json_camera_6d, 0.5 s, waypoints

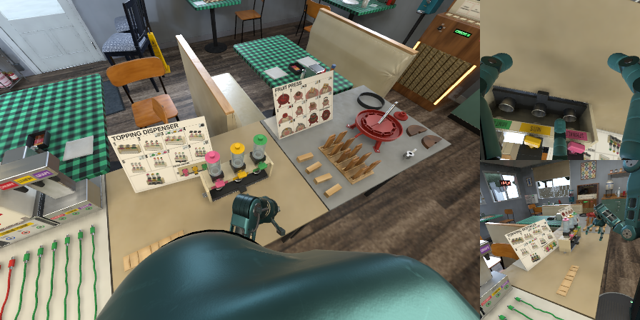R 67 214 730, -9 40 91, -98 10 -14, 129, tips 0 -73 153, 63 36 153, -63 36 152. Base. Head -25 55. Camera 848, 0 -57 -82
{"arm": {"position": [0.067, 0.214, 0.730], "rotation": [0.149, 0.913, -0.380, -0.984, 0.101, -0.144], "gripper": 0.129, "thumb": [0.000, -0.073, 0.153], "index": [0.063, 0.036, 0.153], "middle": [-0.063, 0.036, 0.152]}, "base": [0.000, 0.000, 0.000], "head": [-0.438, 0.959]}

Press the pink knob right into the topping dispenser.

{"arm": {"position": [0.025, 0.178, 0.719], "rotation": [0.396, 0.891, -0.224, -0.908, 0.344, -0.239], "gripper": 0.094, "thumb": [0.000, -0.060, 0.153], "index": [0.045, 0.026, 0.153], "middle": [-0.042, 0.025, 0.152]}, "base": [0.000, 0.000, 0.000], "head": [-0.438, 0.959]}
